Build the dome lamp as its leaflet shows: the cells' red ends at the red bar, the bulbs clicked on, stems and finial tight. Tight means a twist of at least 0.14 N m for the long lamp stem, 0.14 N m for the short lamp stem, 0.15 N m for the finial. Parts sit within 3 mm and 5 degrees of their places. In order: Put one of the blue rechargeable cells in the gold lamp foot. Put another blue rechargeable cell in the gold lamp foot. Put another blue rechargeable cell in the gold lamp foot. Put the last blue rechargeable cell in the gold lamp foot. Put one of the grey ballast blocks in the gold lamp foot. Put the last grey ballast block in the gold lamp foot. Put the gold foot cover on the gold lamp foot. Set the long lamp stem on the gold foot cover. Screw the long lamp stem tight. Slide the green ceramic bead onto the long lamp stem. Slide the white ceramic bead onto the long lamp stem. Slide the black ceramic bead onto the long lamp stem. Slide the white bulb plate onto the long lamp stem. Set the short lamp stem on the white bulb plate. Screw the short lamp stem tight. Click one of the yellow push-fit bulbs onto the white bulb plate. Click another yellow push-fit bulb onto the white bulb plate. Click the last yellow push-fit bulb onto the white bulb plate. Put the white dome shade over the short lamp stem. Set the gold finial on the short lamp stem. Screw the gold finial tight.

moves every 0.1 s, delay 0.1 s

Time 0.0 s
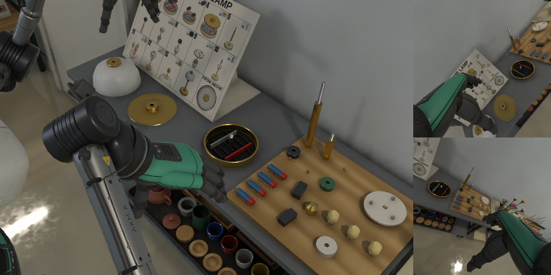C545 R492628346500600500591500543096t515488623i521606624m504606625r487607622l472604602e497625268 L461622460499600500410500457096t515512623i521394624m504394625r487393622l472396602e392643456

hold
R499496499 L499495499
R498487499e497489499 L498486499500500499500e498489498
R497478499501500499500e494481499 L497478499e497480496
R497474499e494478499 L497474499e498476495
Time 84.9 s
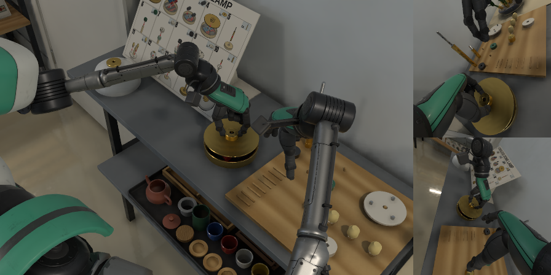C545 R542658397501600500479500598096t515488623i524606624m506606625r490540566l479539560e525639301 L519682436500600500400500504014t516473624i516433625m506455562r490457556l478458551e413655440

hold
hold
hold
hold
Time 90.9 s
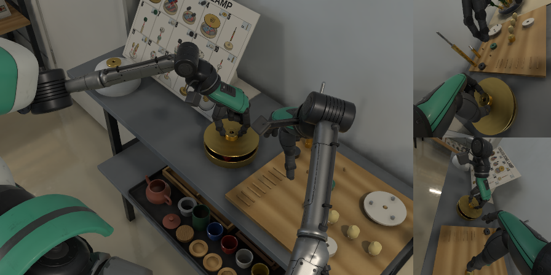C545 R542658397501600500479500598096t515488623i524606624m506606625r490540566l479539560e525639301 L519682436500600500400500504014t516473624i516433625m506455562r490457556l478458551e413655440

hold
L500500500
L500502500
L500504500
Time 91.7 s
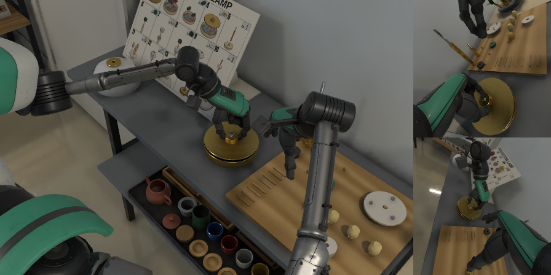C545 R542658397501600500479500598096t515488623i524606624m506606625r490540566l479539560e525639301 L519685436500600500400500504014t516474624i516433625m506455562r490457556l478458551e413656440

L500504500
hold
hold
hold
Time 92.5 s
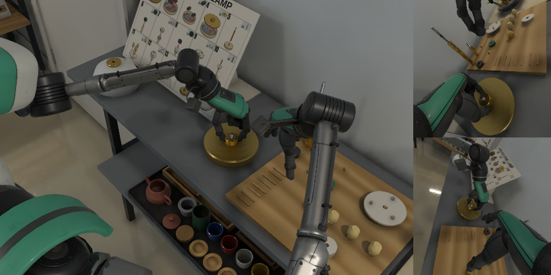C545 R541658397501600500479500598096t515488623i524606624m506606625r490540566l479539560e525639301 L519686436500600500400500504014t516474624i516433625m506455562r490457556l478458551e413656439

hold
hold
hold
hold
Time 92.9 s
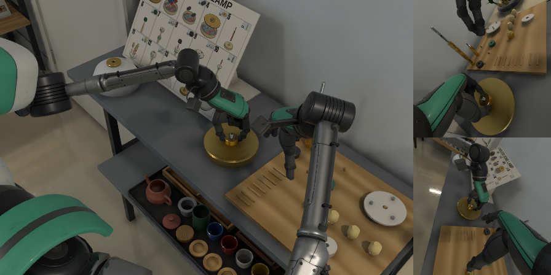C545 R541658397501600500479500598096t515488623i524606624m506606625r490540566l479539560e525639301 L519686436500600500400500504014t516474624i516433625m506455562r490457556l478458551e413656439

hold
hold
hold
hold
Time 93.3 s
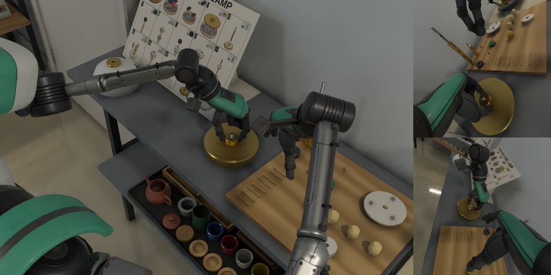C545 R541658397501600500479500598096t515488623i524606624m506606625r490540566l479539560e525639301 L519686436500600500400500504014t516474624i516433625m506455562r490457556l478458551e413656439

hold
hold
hold
hold
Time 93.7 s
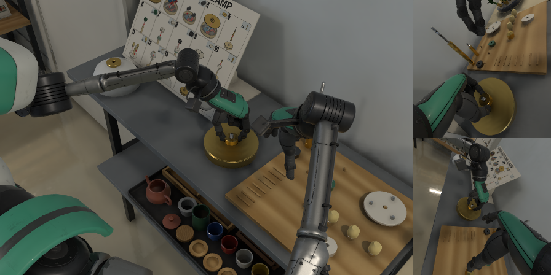C545 R541658397501600500479500598096t515488623i524606624m506606625r490540566l479539560e525639301 L519686436500600500400500504014t516474624i516433625m506455562r490457556l478458551e413656439

hold
hold
hold
hold
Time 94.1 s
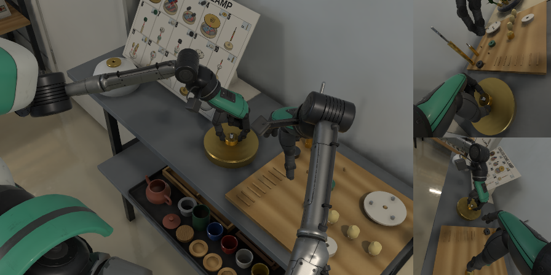C545 R541658397501600500479500598096t515488623i524606624m506606625r490540566l479539560e525639301 L519686436500600500400500504014t516474624i516433625m506455562r490457556l478458551e413656439

hold
hold
hold
hold
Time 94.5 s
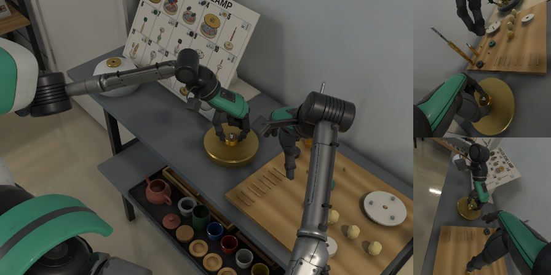C545 R541658397501600500479500598096t515488623i524606624m506606625r490540566l479539560e525639301 L519686436500600500400500504014t516474624i516433625m506455562r490457556l478458551e413656439

hold
hold
hold
hold
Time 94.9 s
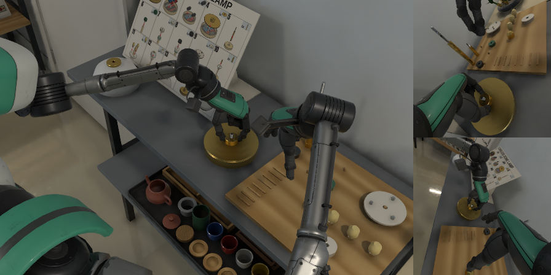C545 R541658397501600500479500598096t515488623i524606624m506606625r490540566l479539560e525639301 L519686436500600500400500504014t516474624i516433625m506455562r490457556l478458551e413656439

hold
hold
hold
hold
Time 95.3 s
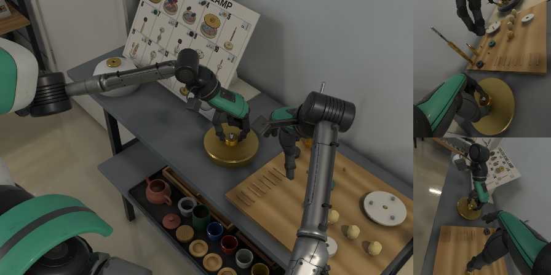C545 R541658397501600500479500598096t515488623i524606624m506606625r490540566l479539560e525639301 L519686436500600500400500504014t516474624i516433625m506455562r490457556l478458551e413656439

hold
hold
hold
hold
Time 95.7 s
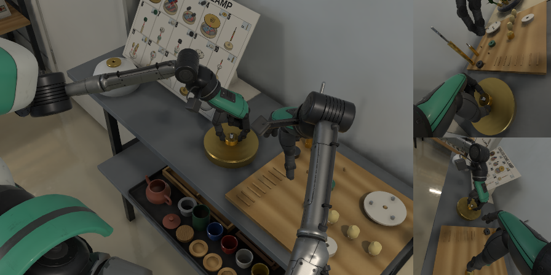C545 R541658397501600500479500598096t515488623i524606624m506606625r490540566l479539560e525639301 L519686436500600500400500504014t516474624i516433625m506455562r490457556l478458551e413656439

hold
hold
hold
hold
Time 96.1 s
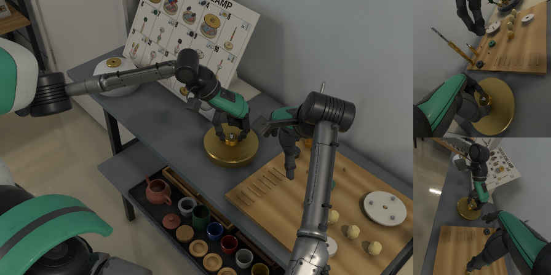C545 R541658397501600500479500598096t515488623i524606624m506606625r490540566l479539560e525639301 L519686436500600500400500504014t516474624i516433625m506455562r490457556l478458551e413656439

hold
hold
hold
hold
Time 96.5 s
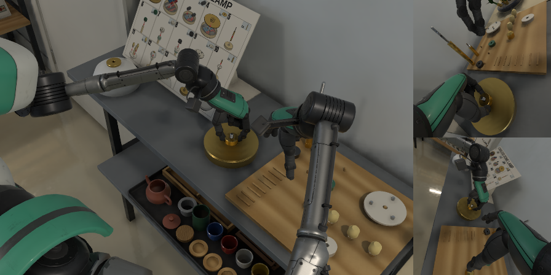C545 R541658397501600500479500598096t515488623i524606624m506606625r490540566l479539560e525639301 L519686436500600500400500504014t516474624i516433625m506455562r490457556l478458551e413656439

hold
hold
hold
hold
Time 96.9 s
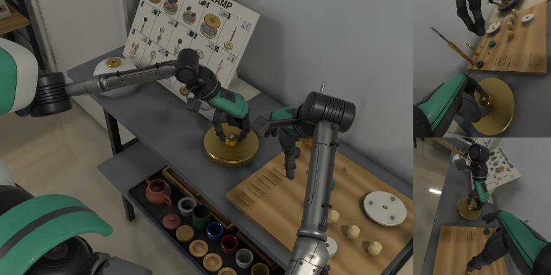C545 R541658397501600500479500598096t515488623i524606624m506606625r490540566l479539560e525639301 L519686436500600500400500504014t516474624i516433625m506455562r490457556l478458551e413656439

hold
hold
hold
hold
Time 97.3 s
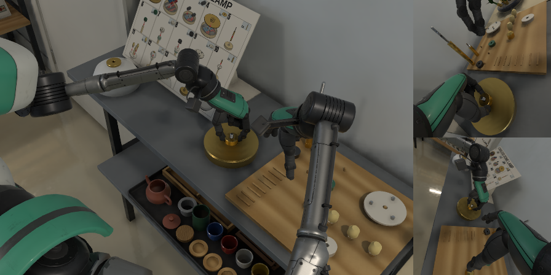C545 R541658397501600500479500598096t515488623i524606624m506606625r490540566l479539560e525639301 L519686436500600500400500504014t516474624i516433625m506455562r490457556l478458551e413656439

hold
hold
L500501500500499501500t502490498i501511497
Lt500501500i500501500
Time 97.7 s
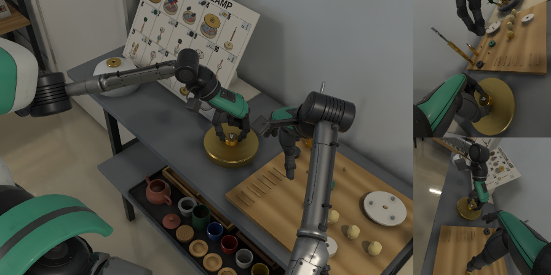C545 R541658397501600500479500598096t515488623i524606624m506606625r490540566l479539560e525639301 L519686436500600500400500504015t516474624i516433625m506455562r490457556l478458551e413656439

L500501500500498500500i500499500
L499500500t500501500i500498500
L499496500t500501500i500498500
L499490500t500502500i500497500
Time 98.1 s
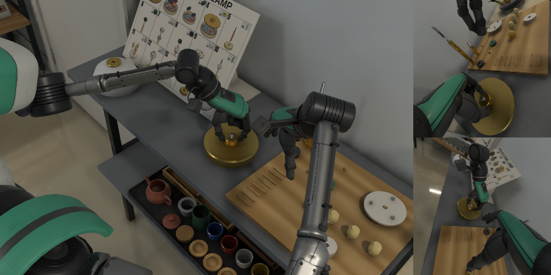C545 R542658397501600500479500598096t515488623i524606624m506606625r490540566l479539560e525639301 L519686436500600500400500502018t515476624i516431625m506455562r490457556l478458551e413656439

L497484499500499498500t500507500i500493500m500501504r500502504l500501501
L493482497501498496500m500502507r500501503l501502505
L488484495502496493500i499496500m500501509r500502507l500501504
L485488495502493491500r500500504l500501503
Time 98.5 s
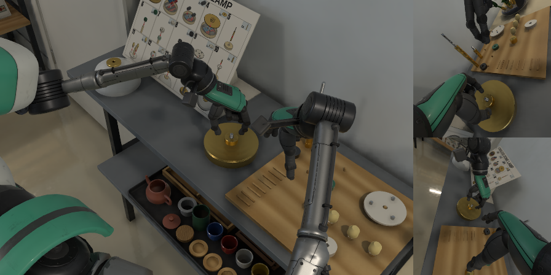C545 R542658397501600500479500598096t515488623i524606624m506606625r490540566l479539560e525639301 L516679435506600502400506499027t515482624i516424625m506457569r490458560l478460555e409657442

L484494494501493491500m500499505r500500504l500500502
L485497494501493492500r500500502
L489499495501495494500r500500502l501500502
L493499497501497496500
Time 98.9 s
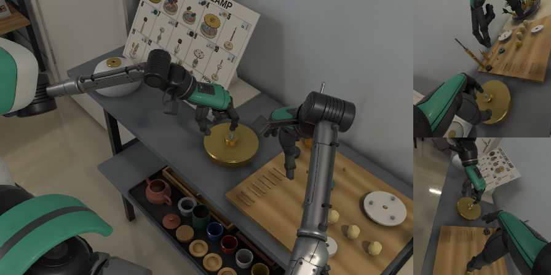C545 R541658397501600500479500598096t515488623i524606624m506606625r490540566l479539560e525639301 L511677433517598505402518489028t515483624i515424625m506456574r490459564l478460557e401662445

Lr500500502l500500502
L499500499r500501501
Lr500501501
Lr500501501
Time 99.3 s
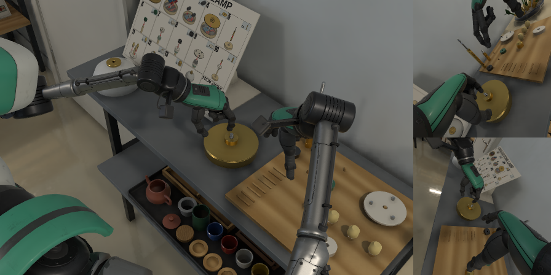C545 R542658397501600500479500598096t515488623i524606624m506606625r490540566l479539560e525639301 L510677432520598505403520488028t515483624i515424625m506456574r490459565l478460559e399663445

Ll501501501
hold
hold
hold
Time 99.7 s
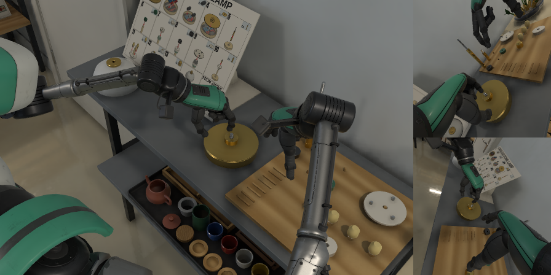C545 R542658397501600500479500598096t515488623i524606624m506606625r490540566l479539560e525639301 L510677432520598505403520488028t515483624i515424625m506456574r490460566l479461560e399663445

hold
hold
hold
hold
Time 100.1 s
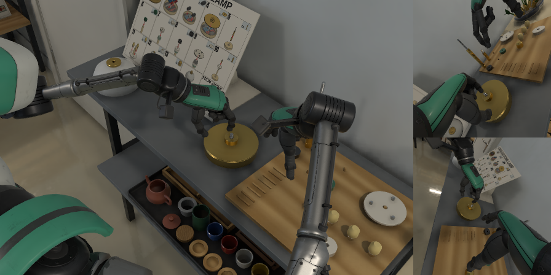C545 R542658397501600500479500598096t515488623i524606624m506606625r490540566l479539560e525639301 L510677432520598505403520488028t515483624i515424625m506456574r490460566l479461560e399663445

hold
hold
hold
hold
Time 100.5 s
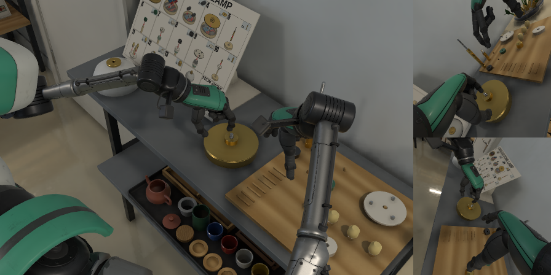C545 R542658397501600500479500598096t515488623i524606624m506606625r490540566l479539560e525639301 L510677432520598505403520488028t515483624i515424625m506456574r490460566l479461560e399663445

hold
R501498502t500509501i500493501m500496500 L499500500500498499500t500496500i500504500
R502496504500501500500t500514501i500488501m500491500 L499500500500497497500t500495500i500505500
R505493507500502500500t500516501i500486501m500488500 L499501500501495494500i500505500
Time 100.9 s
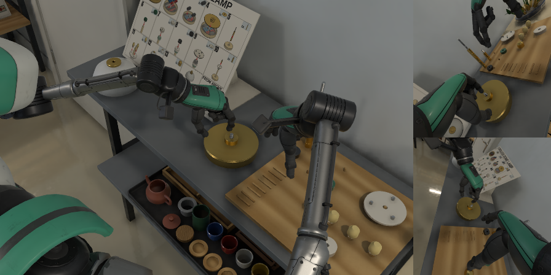C545 R542657398501600500479500598090t515495624i524599625m506602625r490540566l479539560e525639302 L510677432521597506404522486024t515480624i515427625m506456574r490460566l479461560e398664445

R507490511500503500500t500513500i500488500m500488500 L499501500502493492500t500496500i500505500
R510487516500504500500t500514500i500488500m500488500 L498502500502491490500t500496500i500505500
R513485519500504500500t500514500i500489500m500488500 L498503499502490488500i500505500
R515484522500505499500t500513500i500488500m500488500 L498504499502490489500t500496500i500505500e490514495
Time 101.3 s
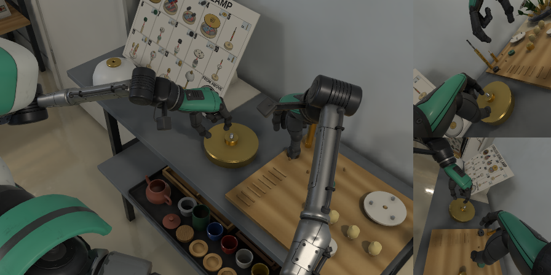C545 R546653404500600500484500599062t515510624i524585625m506589625r490540566l479539560e526639308 L510677432533594511409534476017t516476624i515432626m506456574r490460566l479461560e395668444

R516483524500506499500t500504500i500489500m500488500 L499504499502491490500t499496500i500505500
R516482524500506499500t500502500i500495500m500489500 L499506499502494492500t499496500i500505500
R516482524500506499500t500502500i500496500m500495500 L499509499501496495500t499496500i500506500
R517482524500506499500m500496500 L499510500t500496500i500506500
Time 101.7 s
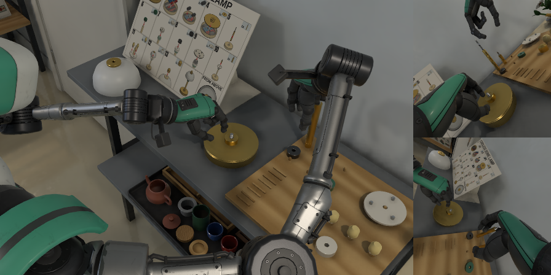C545 R553646414500600500492500600042t515518624i524574626m506574625r490540566l479539560e527635321 L510679432543588518418547467010t515472624i515437626m506456574r490460566l479461560e391674442

R517482525500506499500t500499500i500499500m500499500 L500511500500499499500t500496500i500506500
R517484525501506499500t500504499i499496499m500496499r500500499l500500499 L500511500t500495500i501506500
R517486525501506499500t500501500i500499500m501500500r500499500l501500500 L499509500t500495500i501506500
R517490523500505499500t500504500i500498500m500498500r500500499l501500500 L499506500t500495500i501506499
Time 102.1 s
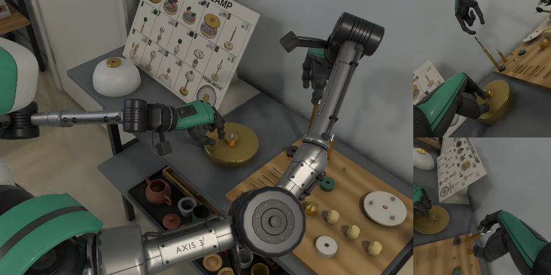C545 R561638426500600500502500600035t515521624i523571625m506571625r490540566l479539559e523626340 L510684432545588519419548466000t515465624i516445626m506456574r490460566l479461560e389677440

R515494521500505499500t500500501i500501500m500501500r500500501l500500501 L500504500t500496500
R512497517500504499500i500501500 Lt500497500
R510499513501503499500m500501500 Lt500497500i500501500
R507501508501502499500 Lt500497500
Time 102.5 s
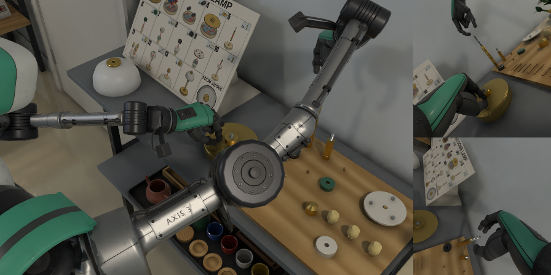C545 R566636434500600500508500600036t515521625i524572625m506572625r490540566l479539560e516618352 L510685432545588519419548466000t515460624i517448626m506456574r490460566l479461560e389678440

R504502504 Lt500497501
R502502502500501499500 Lt500496499i501507498r500500499
Lt501489496i502515495m500500497r500500497l500499498
Lt502483493i504520492l501500497
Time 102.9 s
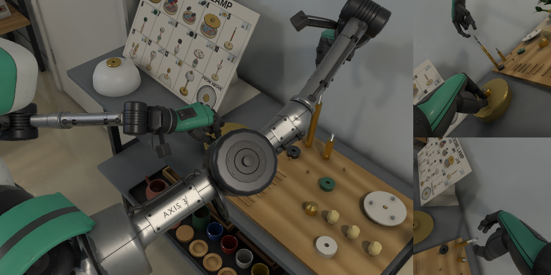C545 R567637435501600500509500600036t515521625i524572625m506572625r490540566l479539560e515618354 L510685432545588519419548466000t515458625i516448626m506456574r490460566l479461560e389678440

L500501500t501488496i502514495m500500497r500500497l501500497
Lt501497499i501504499m500500497r500500497l501499497
Lt501498499m500500497r500500497l500500498
Li501504499m500500497l500500498
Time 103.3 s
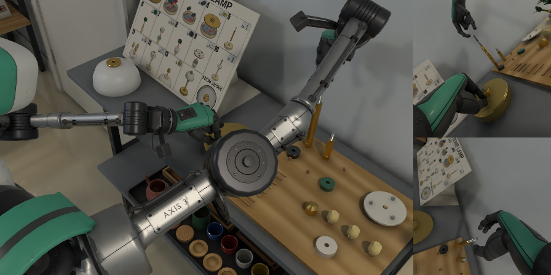C545 R567637435501600500509500600036t515521625i524572625m506572625r490540566l479539560e515618353 L510685432545588519419548466000t515458624i517448626m506456570r490460562l479460556e389678440

Lr500499498l500499499
Lt500498499
Lt500499499i501504499r500499500l500499500
hold
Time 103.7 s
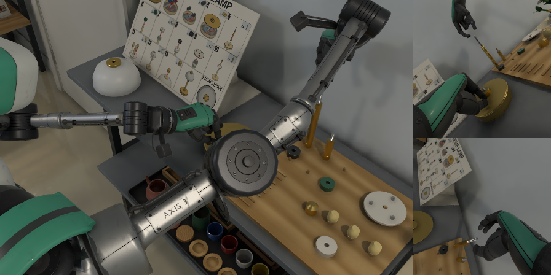C545 R567637435501600500509500600036t515521625i524572625m506572625r490540566l479539560e515618353 L510685432545588519419548466000t515459624i517448626m507456567r490459560l479459554e389678440

L500503500t500499499i501503499m500500501
L500506500
L500509500t501496498i501506497
L500511500t501489495i502514494m500500499
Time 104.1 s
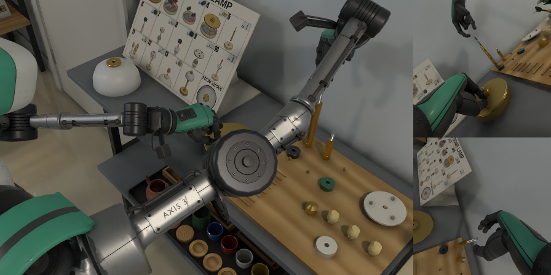C545 R567637435501600500509500600036t515521625i524572625m506572625r490540566l479539560e515618353 L510685432545587519419549466000t514458623i518448626m506456568r490459560l479459554e389678439

L501513501t503484492i504520490m500500498r499499498l500500499
L501514501t502486493m500500497l500499498
Li503518491m500500497r500499497
Lt504489494i506518491m500500497r500499497l500499498
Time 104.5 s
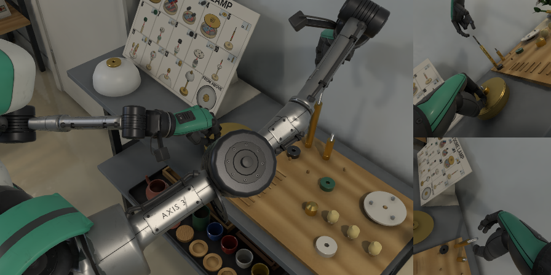C545 R567637434501600500509500600036t515521625i524572625m506572625r490540566l479539560e515618353 L509687431546587519420549467000t512453619i516448625m507456565r490458558l478459553e388679439

Lt504489495i505520491m500499498l500500498
Lm500499498
Rt500504500i500498500m500497500 Lt504488496i505521491
R502502501500501500500t500506500i500495500m500495500 L502512504
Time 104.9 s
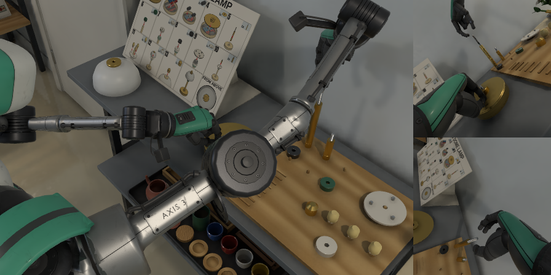C545 R567637435501600500509500600036t515521625i524572625m506572625r490540566l479539560e515618353 L509687431546587519420549467000t512453619i516448625m507455563r490458556l478458551e388679439

R503505502500503501500t500506500 L502514504t504487496i505522490
R504512503500505501500t500506500i500495500m500495500 L502515504
R504520503500505501500t500505500i500495500m500495500 L502516504t505488497i505523490
R505529502499504501500t500505500i500495500m500495500 L503517504i505524490
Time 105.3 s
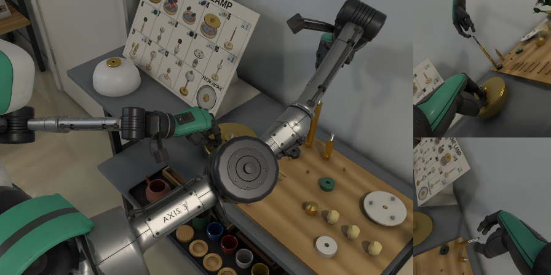C545 R567640435500600500514499599023t515529625i524566625m506566625r490540566l479539560e516620352 L509687431546587519420550467000t512451619i516446626m507455563r490457556l478459551e388679439

R504535503t500505500i500495500m500495500e508518488 L503517505t505488496
R503537503500501500500t500505500i500495500m500495500e508520487 L503518505i505526489
R503536502t500505500i500495500m500495500e506520489 Lt505492498i504524490
R503526502t500506500i500495500m500495500 Lt505497500i503518493m500500501l501500501
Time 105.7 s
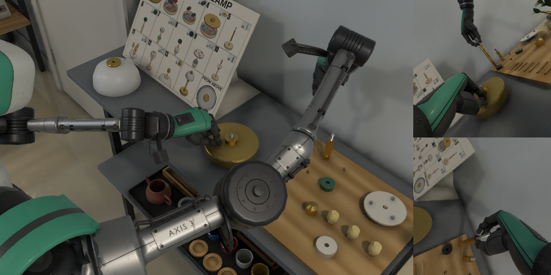C545 R568655435500600500517500598010t516535625i524559625m506559625r490540566l479539560e520630346 L509687431547586519420550467000t511450620i517445627m507455563r490457556l478459551e388679438

R502518502t499504500i500495500m500498500 Lt505502503i502513496m500501503r500500502l501501502
R502514502t500509497i499497499m500497499r500500499l500500499 L503519506t504503502m500501504r500501503l501501503
Rt501513495i499496498m500496498r500500497l501500497 Lm500501504r500501504
Rt502514495i498496498 L503520505m500500503l500501502
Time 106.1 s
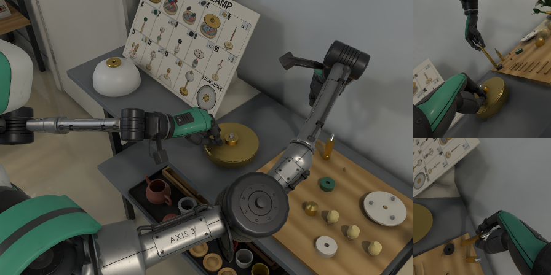C545 R567659435501600500517500599010t515534626i524559626m506559626r490540566l478539559e521633345 L509687431547586519420551467000t512449620i517443627m507456566r490458559l479459553e387679438

R504505502t501514495i498494497m500494497r500500497 Lm500500503
R504502502t501514495i498493497r500500497l500500497 Lr500500501l500500501
R504498502t502515495i499492497m500493497r500500497
R503491503t502517494r500500497
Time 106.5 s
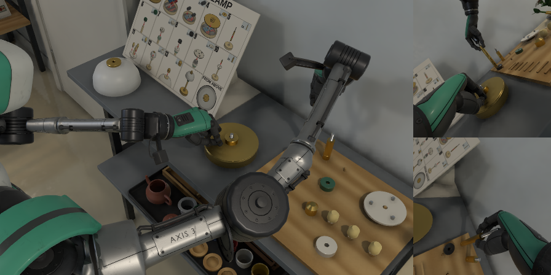C545 R568659435500600500517500598010t515535625i524559625m506559625r490540562l479539556e521633345 L509687431547586519420551467000t512449620i517443627m507456569r490459561l478460555e387680438

R501484503500499500500t502518494m500492497r500500497l501501498 Ll501500501
R496483502500496500500t502519493i498491497l501501498
R491486502499493501500
R484489502499490501500t501513496i498493498m499494497r500501498l500501498
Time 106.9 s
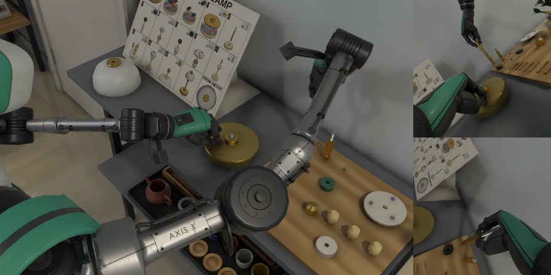C545 R565651435500600500512500599009t516536624i525559625m506560626r490540559l479540553e520629347 L509687431547586519420551467000t512449620i517443627m507456569r490458561l479460556e387680438

R478493503500486501500t501514495m499492496
R475497503500484501500t502516494i498491497
R473498503500483501500t502518494i498490497m500491496r499501499l500501499
R472499502499482501500
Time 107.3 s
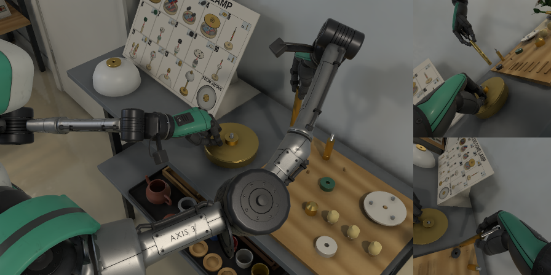C545 R555648435500600500492500600009t516535624i525560626m506559625r490541557l479541552e521630345 L509687431547586519420551467000t512449620i517443627m507456569r490458561l479460556e387680438

R472499502499482501500r500501499
R471498503500483501500r500501499
R471498503500483501500
R472498503499483501500e498500503
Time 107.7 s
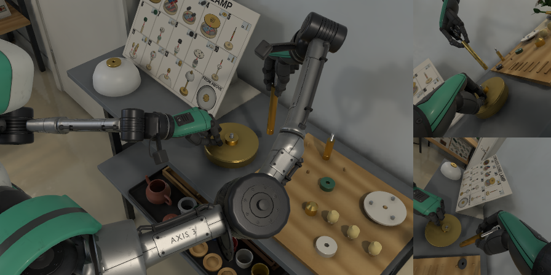C545 R539646435501600501463500593009t516535625i525559626m506559625r490542556l478542551e520632345 L509687431547586519420551467000t512449620i517443627m507456569r490458561l479460556e387680438

R472499503499483501500e498498504
R473499503499483501500
R474500502499483501500
R479503502500487501500
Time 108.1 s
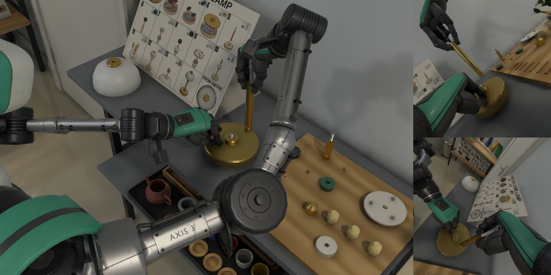C545 R526645435501600500440500580009t516535625i525559626m506559625r490542556l478542551e519632348 L509687431547586519420551467000t512449620i517443627m507456569r490458561l479460556e387680438

R485505503500490501500
R493507503499494501500
R499507502
R502505502500499501500
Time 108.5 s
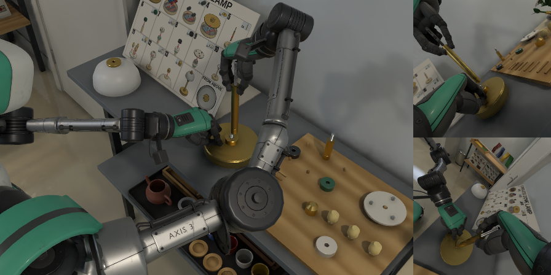C545 R520647435500600500433500574009t516535625i525559626m506559625r490542556l478542551e519634349 L509687431547586519420551467000t512449620i517443627m507456569r490458561l479460556e387680438

hold
hold
hold
hold
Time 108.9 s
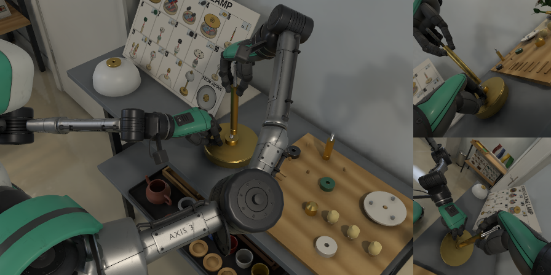C545 R520647435500600500432500573009t516535625i525559626m506559625r490542556l478542551e519634349 L509687431547586519420551467000t512449620i517443627m507456569r490458561l479460556e387680438

hold
hold
hold
hold
